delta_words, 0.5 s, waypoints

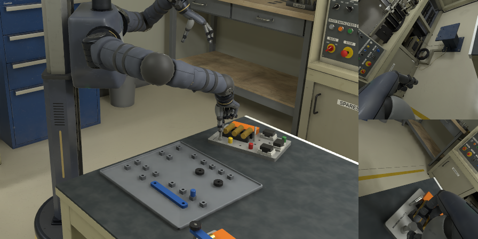R 177 734 1604, 1 100 -1, 28 1 96, 10, tips 17 29 124, 16 62 126, 7 45 63, -10 43 56, -22 41 51. L 93 546 2090, 0 100 0, -100 0 -3, 96, tips 15 12 123, 21 -106 124, 4 -106 125, -12 -107 122, -28 -104 102. Base. Camera 802, 1 41 91, 100 -3 0

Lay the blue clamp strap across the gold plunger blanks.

R left 20 up 31 near 36 open 4t498498500i500505500m500499508r501497508l500498505 L right 0 B500500500
